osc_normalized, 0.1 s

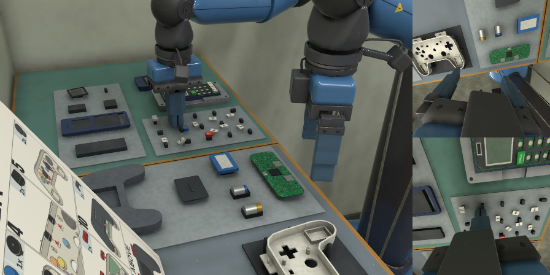R 491 -220 16, 0 0 -100, -95 30 0, 2. L 495 116 110, 0 0 -100, -71 -71 0, 94. Camera 959 419 448, -56 -65 -51, -76 65 1

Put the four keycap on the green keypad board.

[-0.001, -0.005, -0.004, 0.003, 0.005, 0.000, 1.00, 0.000, 0.000, 0.000, 0.000, 0.000, 0.000, -1.00]
